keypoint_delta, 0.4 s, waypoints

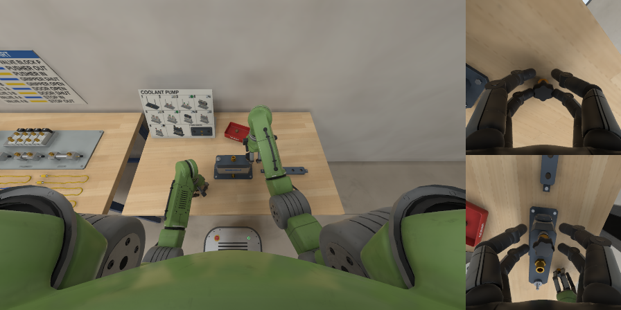R 95 651 376, 0 100 -1, 14 -1 -99, 48, tips 19 -32 147, 18 32 147, -18 32 147, -18 -32 146. L -181 808 252, 0 100 0, -76 0 -65, 22, tips 19 19 146, 18 -19 146, -18 -22 147, -18 22 147. Base. Head 0 60. Camera 841, 0 87 50, 100 0 0

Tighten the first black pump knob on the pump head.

R500500504486500492514500508t500501500i500499500m500500500r500501500 L500500500496501497503501503t500500500i500500500m500538480r500462480 B500500500 E500500
